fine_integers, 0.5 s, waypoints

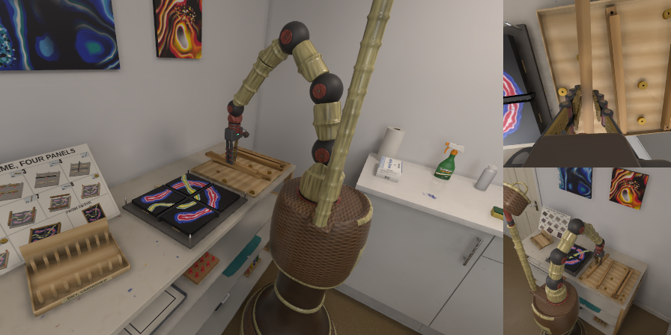R 533 -100 969, 1 -1 -100, -9 -100 1, 23. Base. Camera -106 883 1515, 41 -79 -45, -86 -51 10
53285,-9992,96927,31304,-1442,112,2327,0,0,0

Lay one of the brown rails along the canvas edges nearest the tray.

45858,8888,97380,31320,-235,6,1200,-3,-10,-2
